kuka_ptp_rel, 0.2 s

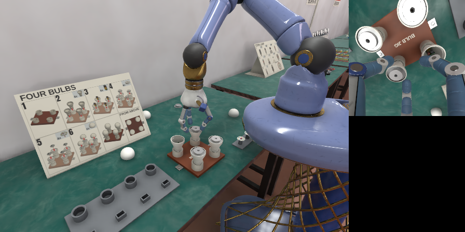R joints -137 -51 -113 128 -67 51 73, 407 70 129, -1 0 -100, 100 -8 -1, 50, tips 0 -33 146, 28 16 146, -29 16 146. Torso joints 593. Base. Camera 336 671 491, 20 -86 -47, -98 -22 -2

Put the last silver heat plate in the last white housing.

PTP_REL {A1 5.60, A2 -1.39, A3 -1.51, A4 -1.97, A5 -0.77, A6 0.13, A7 -7.47}
GRIP(50.2)
